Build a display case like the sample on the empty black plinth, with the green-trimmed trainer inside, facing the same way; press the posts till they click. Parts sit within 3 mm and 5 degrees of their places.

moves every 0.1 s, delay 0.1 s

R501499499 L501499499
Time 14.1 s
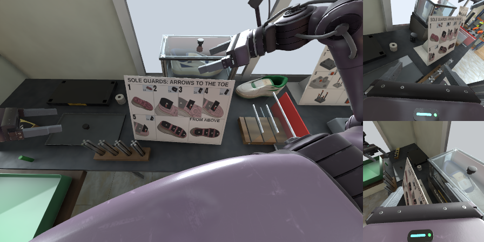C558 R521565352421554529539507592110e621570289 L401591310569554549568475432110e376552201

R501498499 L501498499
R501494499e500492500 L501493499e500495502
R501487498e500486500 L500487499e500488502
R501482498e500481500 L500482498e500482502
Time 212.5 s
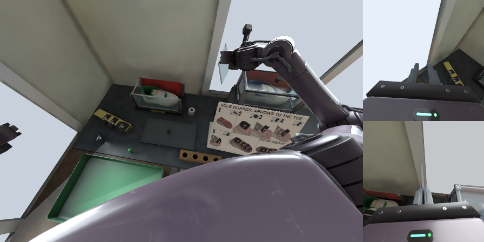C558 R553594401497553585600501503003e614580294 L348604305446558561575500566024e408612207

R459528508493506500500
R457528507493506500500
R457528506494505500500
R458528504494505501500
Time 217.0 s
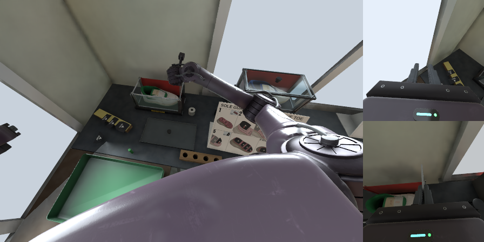C558 R502628407512565575599500484003e572591321 L348604305446558561575500566024e409612207

R501503497
R501503498
R501503499
R501504499
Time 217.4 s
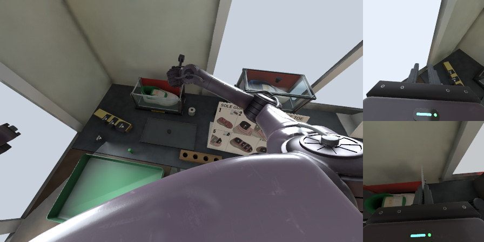C558 R502629406512564576599500484003e572591321 L348604305446558561575500566024e409612207

R501504499
R501503499
hold
hold
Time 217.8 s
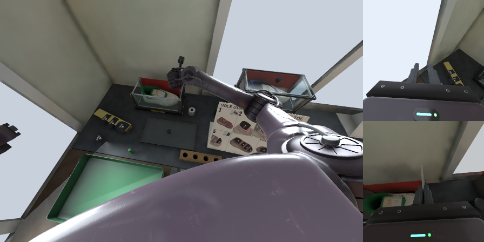C558 R502631407512564576599500484003e572591321 L348604305446558561575500566024e409612206

hold
R502506501496500500500
R502513504494500501500
R502519504494500501500
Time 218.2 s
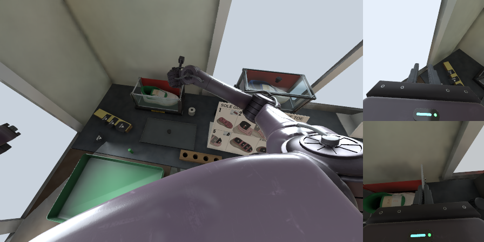C558 R502633407512567573599500484003e571591321 L348604305446558561575500566024e409612207

R502521503496500501500
R501525501498500500500
R501528500
R501529499
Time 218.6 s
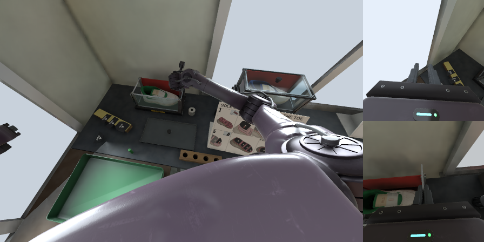C558 R502644409512571570599500484003e569592321 L348604305446558561575500566024e409612206

R502528498
R502524498
R501519499
R501513499
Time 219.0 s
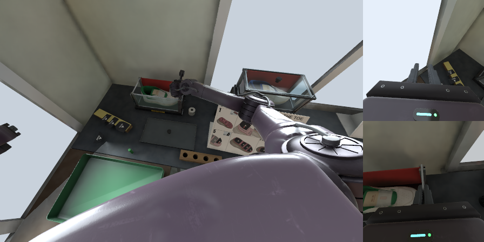C558 R502656409511571570599500484003e567592321 L348604305446558561575500566024e409612206

R501509499
R501506499
R501504498
R502502499
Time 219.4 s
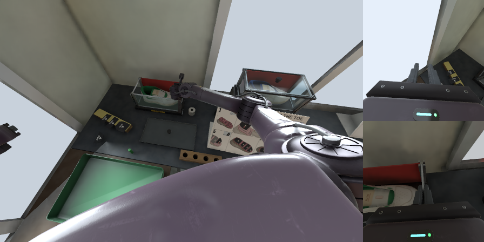C558 R502660409511571570599500484003e566593321 L348604305446558561575500566024e409612206

R502500499
hold
hold
R501500499500500500521
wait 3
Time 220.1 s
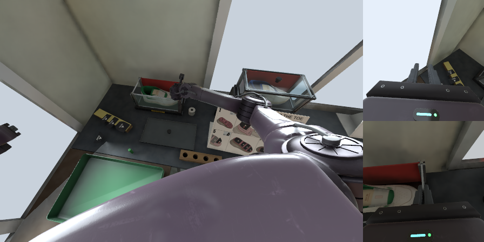C558 R502660409511571570599500484004e566593322 L348604305446558561575500566024e409612207

hold
hold
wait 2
R502487499
R502475498
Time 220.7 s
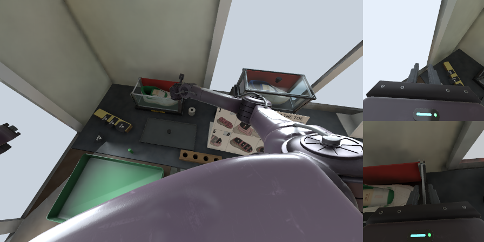C558 R502661409511571570599500484024e566593321 L348604305446558561575500566024e409612207

R499471493501498500500
R496474484501496500500
R492480469502493500500
R488487456503490500540
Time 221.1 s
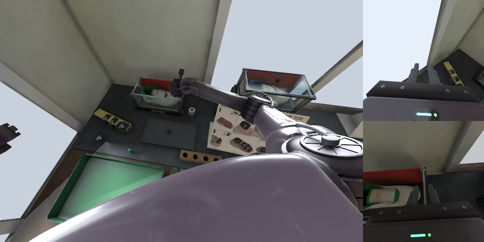C558 R501650405509570571599500487024e571592321 L348604305446558561575500566024e409612206

R486492450504488500540
R486495450503488500540
R485504451502488500540
R486515453502489500540
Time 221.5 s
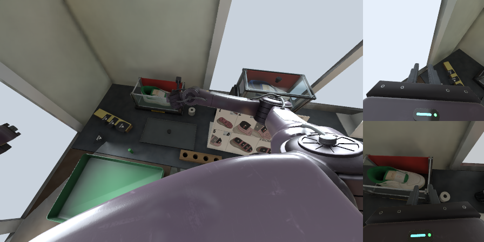C558 R495645385497566575600500504027e580591319 L348604305446558561575500566024e409613207

R487525457501490500529
R488531459501490500500
R489534460501490500500e486492510
R490534461500491500500e481496509
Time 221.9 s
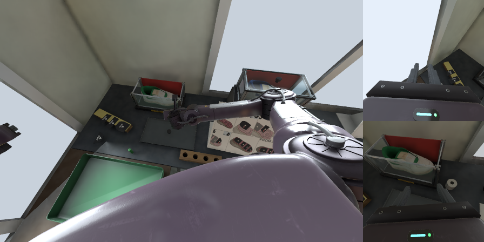C558 R489655366485565575598500520071e581585322 L348604305446558561575500566024e408612207

R491532463500492500500e477499509
R492527468500492500500
R495520476500494500500
R497513484500496501500
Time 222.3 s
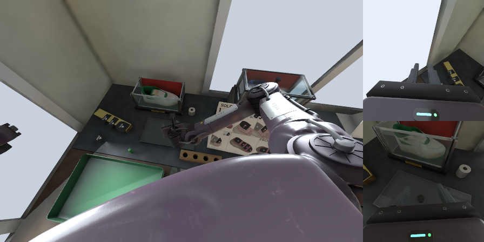C558 R484669351476565572595499533071e571584326 L348604305446558561575500566024e409613207

R499508490
R500504494500499500500
hold
hold
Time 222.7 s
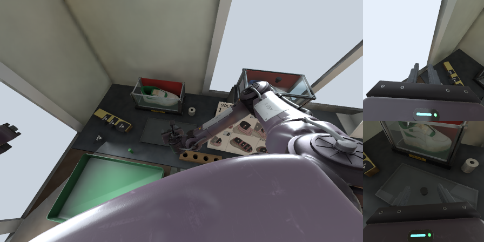C558 R483673346472564571593500536071e567584327 L348604305446558561575500566024e409612207

hold
R500510501500500500489
R499520503500500500480
R499523504
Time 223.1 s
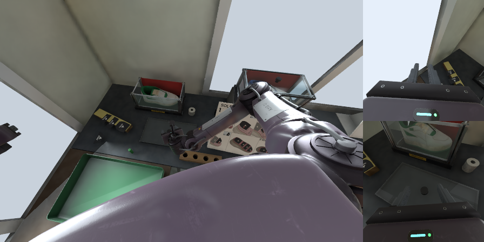C558 R483675346472564571593500536071e566585327 L348604305446558561575500566024e409612207

R499521504500500500479
R499518503
R499514503
R500509502
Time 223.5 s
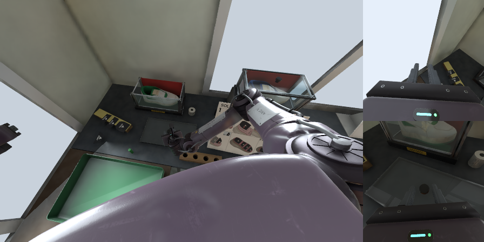C558 R482685348473564571593500536044e562590324 L348604305446558561575500566024e409612207

R501504501
R501501500
R502500500500500500503
hold
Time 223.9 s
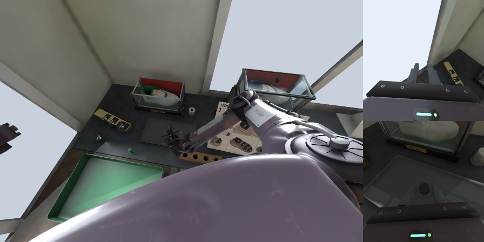C558 R481687349473564571593500536044e561591324 L348604305446558561575500566024e409612207

R501499500500500500460
R501499499500500501460
R501500499500500501460
R501500500500500500460
R501499500500500500460
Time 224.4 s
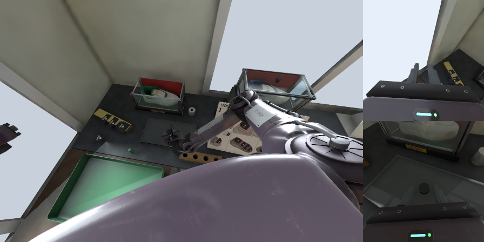C558 R481688349472564571593500536047e561591324 L348604305446558561575500566024e409612207

R502499499501500500460
hold
R501499499500500500463
hold
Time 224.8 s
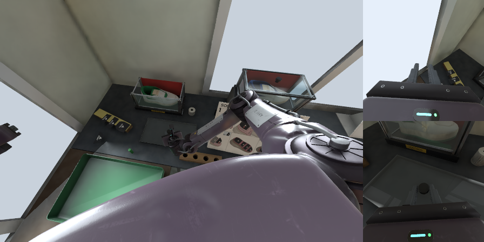C558 R481688349472564572593500536027e561591324 L348604305446558561575500566024e409612207

hold
hold
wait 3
R501487500
R501474500
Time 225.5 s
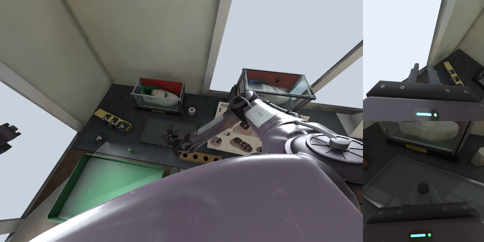C558 R481688349472564572593500536027e561591324 L348604305446558561575500566024e409612207

R500465504
R499460507
R497454513
R496451518
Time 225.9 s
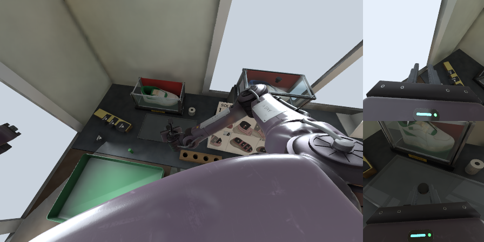C558 R481674351472564571593500536027e567585326 L348604305446558561575500566024e409612207

R496449520
R495449520
R494452523
R493457527
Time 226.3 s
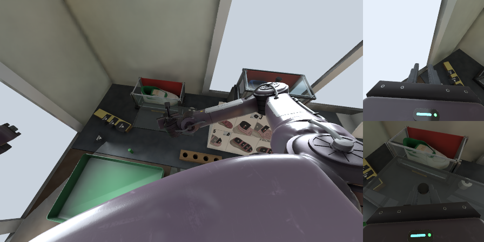C558 R478652359472565571593500536027e577583325 L348604305446558561575500566024e409612207

R491472537
R488487547
R487496552
R486497552
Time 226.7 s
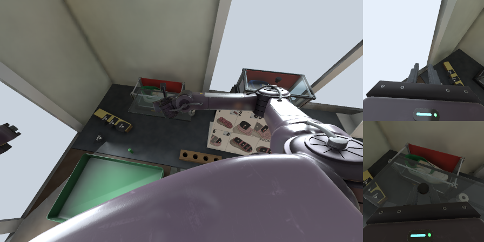C558 R474641375473565571593500536027e575585324 L348604305446558561575500566024e409612207

R486499551
R487499550
R488500547
R489500541
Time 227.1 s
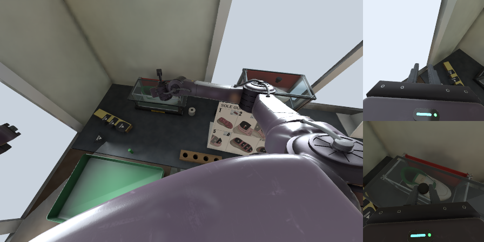C558 R467641398473565571593500536027e564583327 L349604305446558561575500566024e409612206

R492499531
R496498521
R499498511
R500498505
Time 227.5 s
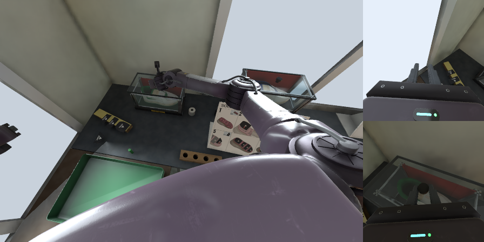C558 R463642412473565571593500536027e553581329 L349604305446558561575500566024e409612206

R500497501
hold
hold
hold
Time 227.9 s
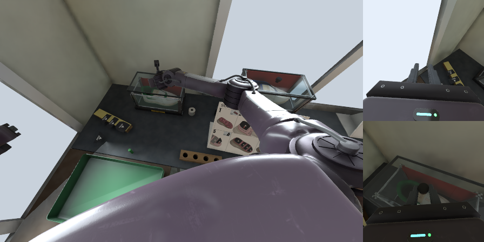C558 R463642414472564571593500536027e551581329 L349604305446558561575500566024e409613206

hold
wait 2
R502505498501500500500
R502511497
R502512497
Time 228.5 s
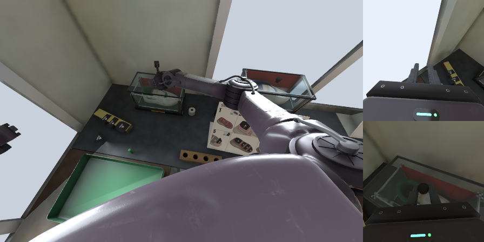C558 R463644414473564572593500536027e551581329 L349604305446558561575500566024e409613206

R502508498
R502507498
R502507498
R502506498
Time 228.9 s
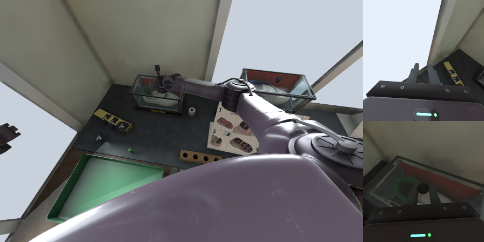C558 R463649414473564572593499536027e550583328 L349604305446558561575500566024e409612206

R502506499
R501504499
R501502499
hold
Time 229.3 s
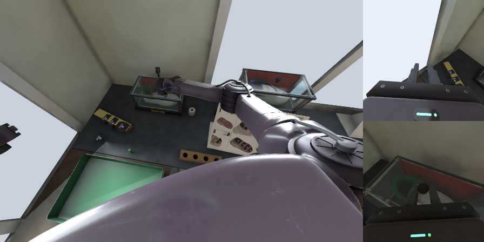C558 R463652414472564572593500536027e549584327 L349604305446558561575500566024e409612206

hold
hold
R502500499500500500528
hold
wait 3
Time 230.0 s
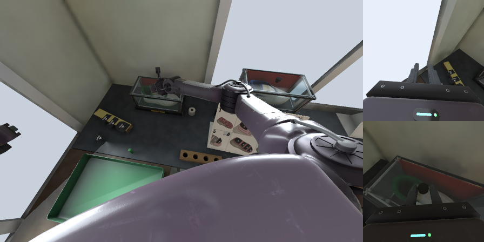C558 R463652414473564572593500536038e549584328 L349604305446558561575500566024e409613207

hold
hold
hold
R504488493
R507477487
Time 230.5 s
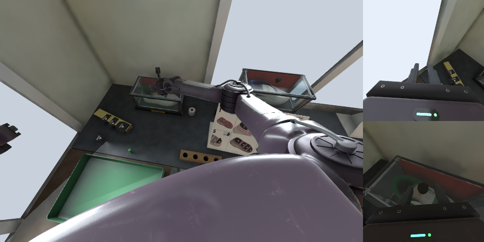C558 R463652414472564572593500536055e549584328 L349604305446558561575500566024e409613206

R509471484500500500505
R509471480500500500522
R512475471
R515481462500500500540
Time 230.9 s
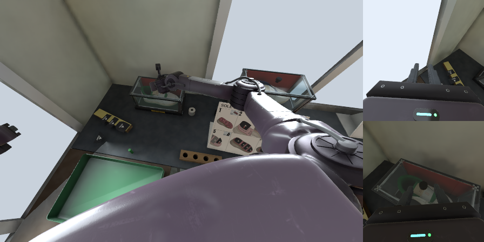C558 R465641407472564572593500536058e558582329 L349604305446558561575500566024e409613206

R517484458500500500527
R517486459500500500522
R514490468
R510494478
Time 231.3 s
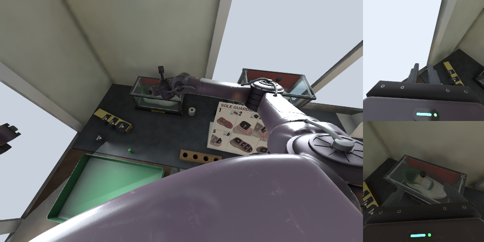C558 R472634390472564572593500536108e571582327 L348604305446558561575500566024e409613207

R506496488
R503498494
R502499497
hold
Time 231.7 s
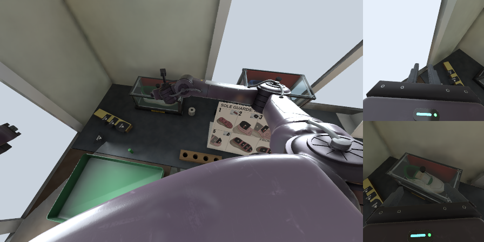C558 R474632384472564572593500536108e575582326 L348604305446558561575500566024e409612207

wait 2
L502499499500500500540
L502499499500500500540
L501498499500500500540
L501498499500500500540
L501499499500500500540
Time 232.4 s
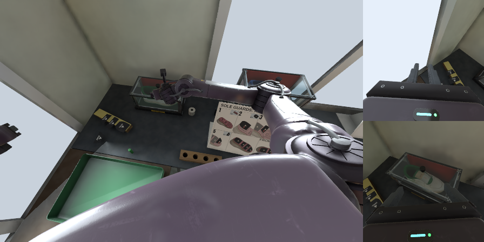C558 R475632384472564572593500536108e575582325 L349604305446558561575500566024e409612207

L502499499500500500540
L502499499500500500540
L502498499500500500540
L501499499500500500540
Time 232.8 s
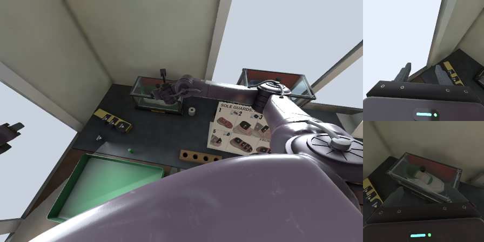C558 R474632384472564572593499536108e575582325 L349604305446558561575500566064e409612207

L501499499500500501540
L501499499500500501533
hold
hold
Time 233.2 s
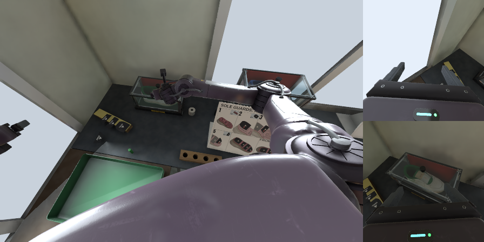C558 R474632384472564572593499536108e575582325 L348604305446558561575501566106e409612206

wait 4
L502498499
L504498500
hold
hold
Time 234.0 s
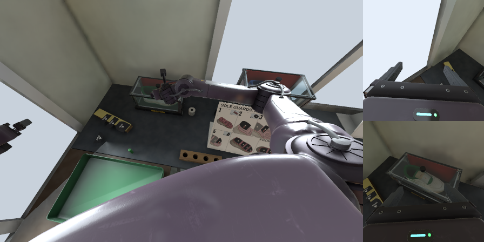C558 R474632384472564572593499536108e575582325 L349604305446558561575501566110e409612207

L502498499
hold
hold
hold
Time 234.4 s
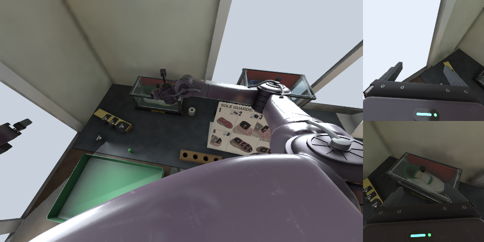C558 R474632384472564572593499536108e575582325 L349603305446558561575501566110e409612207

hold
hold
hold
hold
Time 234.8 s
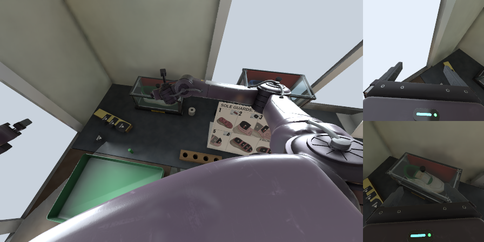C558 R474632384472564572593499536108e575582325 L349603305446558561575501566110e409612207

hold
hold
hold
hold
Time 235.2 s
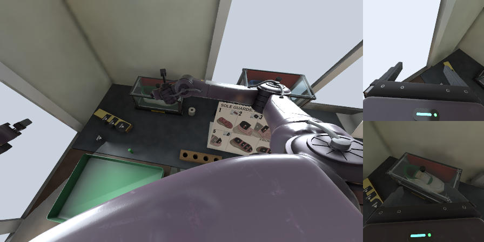C558 R474632384472564572593499536108e575582325 L349603305446558561575501566110e409612207

done
